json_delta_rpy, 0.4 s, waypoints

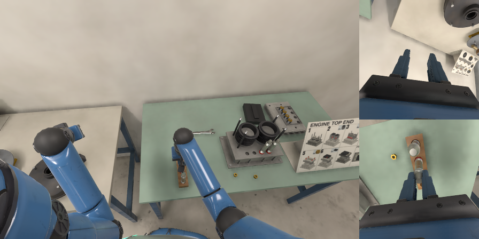R 449 58 146, -1 0 -100, -27 96 1, 17. L 393 479 367, 51 43 -74, -64 77 0, 40. Base. Camera 105 13 924, 61 10 -79, 17 -99 0

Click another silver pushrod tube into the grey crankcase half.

{"right": {"position": {"x": 0.4, "y": 0.3, "z": 25.2}, "grip": 0.00}, "left": {"position": {"x": -0.1, "y": -0.1, "z": 0.2}}, "base": {"forward": 0.0, "left": -0.1, "turn_left": 0.0}}
